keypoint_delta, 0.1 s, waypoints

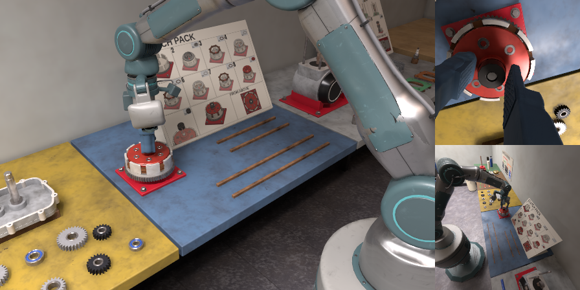R -159 491 788, 1 100 -10, 16 -10 -98, 38. Base. Camera 584, 1 52 85, 100 -1 0

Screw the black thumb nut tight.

R503500501484500493541500520 B500500500
